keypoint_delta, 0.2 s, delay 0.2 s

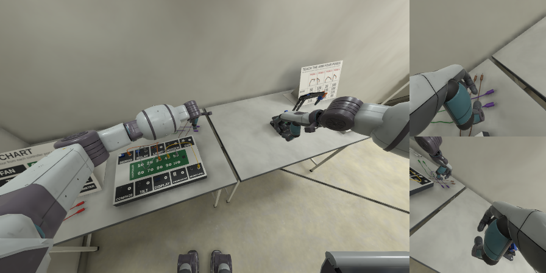R 373 512 429, 0 100 0, -34 0 94, 5, tips 24 40 133, 27 77 136, 9 54 93. L -76 672 648, 0 100 0, 24 0 -97, 9, tips 24 -37 133, 26 -79 135, 9 -54 93. Base. Head 0 51. Camera 740, 0 78 63, 100 0 0

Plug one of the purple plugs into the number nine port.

R500500500i500500500m500500499 L502527501502499496500499504t500504500i499496500m500500500 B500500500 E500499
